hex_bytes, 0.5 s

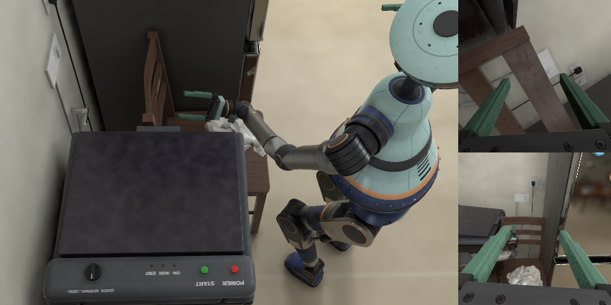R 543 1002 1192, -99 14 2, 2 5 100, 80. L -62 1367 1024, -93 -31 -18, 22 -89 40, 80. Camera 2263, 6 85 52, 100 -7 0

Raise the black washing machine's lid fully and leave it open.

8008008008008008000009B3865934AE2B2E635017
